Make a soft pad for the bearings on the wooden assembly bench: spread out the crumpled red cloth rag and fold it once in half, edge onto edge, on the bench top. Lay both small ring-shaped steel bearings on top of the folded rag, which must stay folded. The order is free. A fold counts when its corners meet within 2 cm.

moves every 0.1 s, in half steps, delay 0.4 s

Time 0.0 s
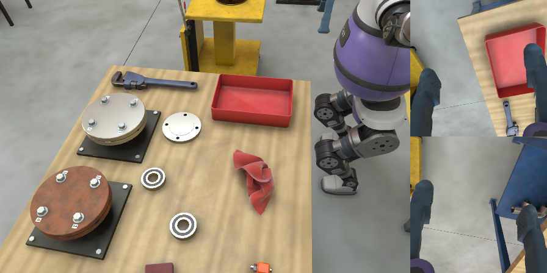C550 R563650559500600500480500402100e604608627 L575627464500600500480500402100e635594415

hold
L499500498
L495502497500498503500
L488504492501498507500
L482506484502496509500
L472510476503494513500e508512488
L463512471503494519500e514514486
L458512465501494523500e513522481
L451514460500492526500e513528479
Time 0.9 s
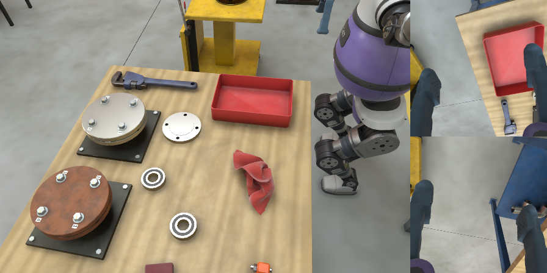C550 R563650559500600500480500402100e604608627 L574627463497600500481500402100e635595415

L445516452501492530500e514532476
L439516449501492533500e512536474
L434516446500494534500e511540475
L430516444497496537500e510546474
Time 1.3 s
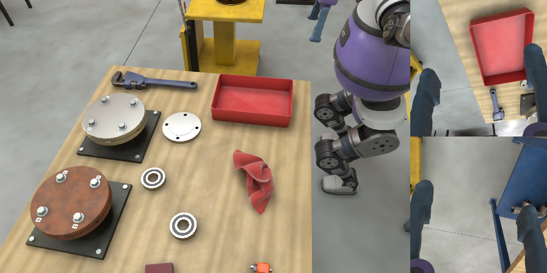C550 R563650559500600500480500402100e604608627 L566629457484599501485499401100e637599411

L427516443495498541500e508552472
L425514448493500542500e504556473
L423512454492504543500e500560474
L422510466489508546500
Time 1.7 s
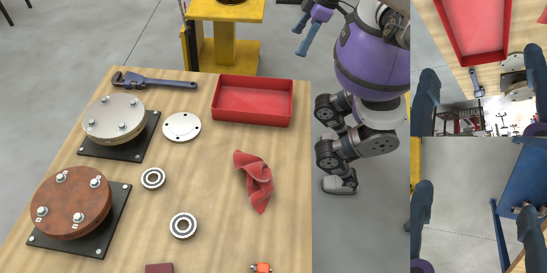C550 R563650559500600500480500402100e604608627 L553633446462592501491498400100e639606406

L422506481487512547500
L425502500486516548500e483562486
L428498520481522549500e477566488
L433492545478528552500e468568493
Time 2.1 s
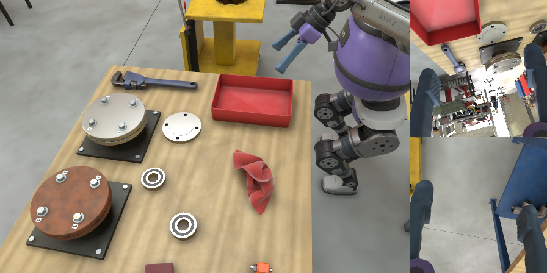C550 R563650559500600500480500402100e604608627 L536636434435576498492491401100e640619400

L441484570475534552500e463560497
L459466563467530551500e474536500
L484446524453518550500e502504499
L503436495441510548500e526482497
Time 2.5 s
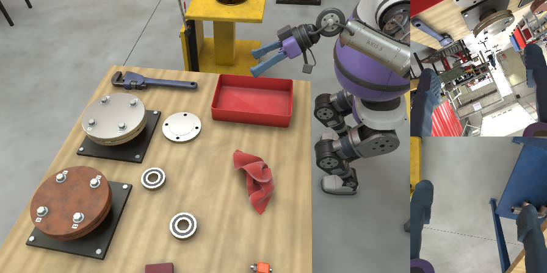C550 R563650559500600500480500402100e604608627 L520637434412548501486476404100e636633396

L514436489439508545500e532476497
L519448497435508541500e530480499
L521458506431510536500e534478498
L526474515430512532500e531478500
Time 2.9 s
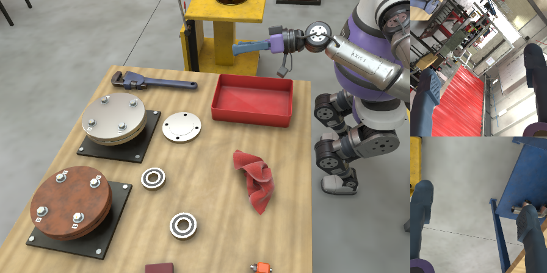C550 R562650559500600500480500402100e604608627 L511628444401510513484439422100e633640396

L529488520429514527500e534478500
L531502521428514523500e534482500
L531516519429512517500
L530530514431512513500
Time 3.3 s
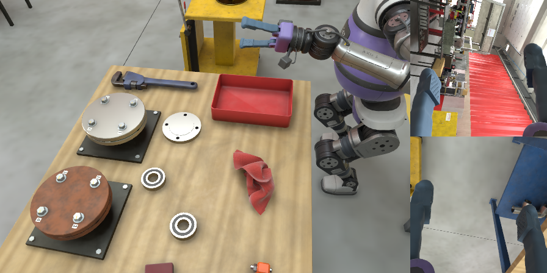C550 R563650559500600500480500402100e604608627 L515617444403489521503407463100e640635396

L529540510430512509500
L527550504431510505500
L526556497434510502500e528484505
L525560487436508498500e527492504
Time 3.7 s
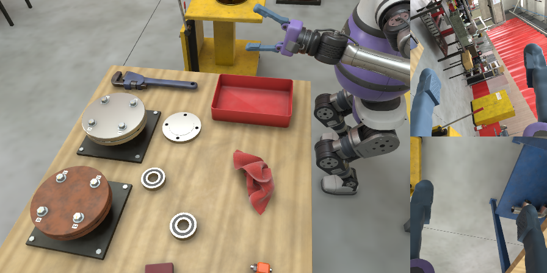C550 R563650559500600500480500402100e604608627 L521618448407488535516402509100e645631396

L524560475439506496500
L523560471444504495500
L522558467445504493500e525488505
L522554461450502492500e522494505
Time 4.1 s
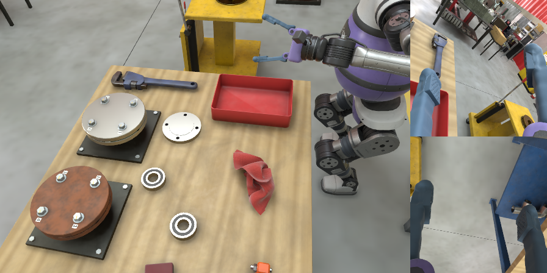C550 R563650559500600500480500402100e604608627 L528629449411505545523421556100e652628397

L521548457455500493500e521492506
L520542458458500490500e518490506
L518536462462500492500e515490506
L517532460468498493500e512492505
